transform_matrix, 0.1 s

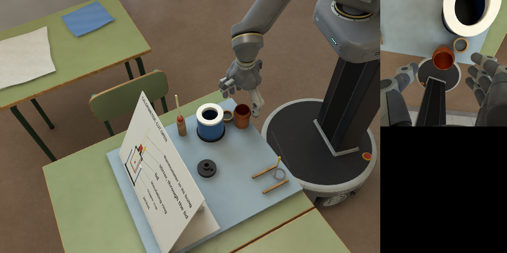R 489 137 908, 0 0 -100, 34 -94 0, 105, tips 0 -65 176, 30 63 178, 0 63 178, -30 63 178. Base. Camera 773 868 1827, -7 -59 -80, -97 23 -8
matrix: 0.939 0.343 -0.003 0.489 0.343 -0.939 -0.003 0.137 -0.004 0.002 -1.000 0.908; gripper: 0.105; thumb: 0.000 -0.065 0.176; index: 0.030 0.063 0.178; middle: 0.000 0.063 0.178; ring: -0.030 0.063 0.178
base: 0.000 0.000 0.000

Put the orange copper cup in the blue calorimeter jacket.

matrix: 0.940 0.342 -0.001 0.490 0.342 -0.940 -0.003 0.137 -0.002 0.002 -1.000 0.879; gripper: 0.084; thumb: 0.000 -0.055 0.176; index: 0.030 0.051 0.178; middle: 0.000 0.051 0.178; ring: -0.030 0.051 0.178
